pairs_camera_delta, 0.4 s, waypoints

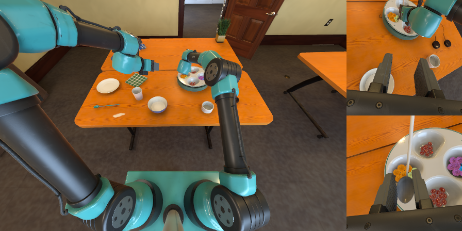R 99 -391 968, 14 -37 92, 99 10 -12, 27. L -109 -271 650, 52 -24 82, 85 27 -46, 38. Camera 750, 0 -57 -82

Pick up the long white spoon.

R: position x=-40 y=+16 z=-28 rotation rx=+4.8 ry=-13.1 rz=-27.0 grip=-26 | L: position x=+15 y=+13 z=+35 rotation rx=+1.4 ry=+2.8 rz=+20.4
